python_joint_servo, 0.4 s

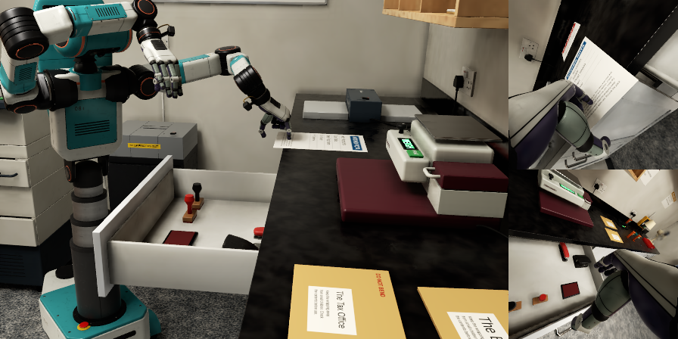R joints 130 13 -83 106 -92 97 -88, 443 85 1120, 0 0 -100, 100 0 0, 93, tips 15 -10 122, 21 103 119, 4 105 123, -13 105 119, -28 101 98. L joints -2 100 9 119 61 -94 70, 416 506 925, -29 20 -94, -68 -73 6, 43, tips 15 -5 121, 15 -90 122, 6 -36 86, -8 -31 78, -19 -32 70. Torso joints 288. Camera 1668 -585 1354, -74 59 -32, 62 79 1
right.servo_j([2.275, 0.229, -1.442, 1.843, -1.613, 1.699, -1.534])
right.gripper.move(0.093)
right.move_thumb(0.015, -0.010, 0.122)
right.move_index(0.021, 0.103, 0.119)
right.move_middle(0.004, 0.105, 0.123)
right.move_ring(-0.013, 0.105, 0.119)
right.move_little(-0.028, 0.101, 0.098)
left.servo_j([-0.037, 1.742, 0.165, 2.072, 1.064, -1.640, 1.219])
left.gripper.move(0.043)
left.move_thumb(0.015, -0.005, 0.121)
left.move_index(0.015, -0.090, 0.122)
left.move_middle(0.006, -0.036, 0.086)
left.move_ring(-0.008, -0.031, 0.078)
left.move_little(-0.019, -0.032, 0.070)
torso.move(0.288)

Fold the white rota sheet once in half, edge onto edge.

right.servo_j([2.278, 0.228, -1.439, 1.840, -1.611, 1.701, -1.536])
left.servo_j([0.082, 1.472, 0.150, 2.214, 0.681, -1.848, 1.182])
left.gripper.move(0.025)
left.move_thumb(0.016, -0.016, 0.121)
left.move_index(0.016, -0.079, 0.122)
left.move_middle(0.006, -0.034, 0.082)
left.move_ring(-0.008, -0.030, 0.074)
left.move_little(-0.016, -0.031, 0.066)
torso.move(0.286)
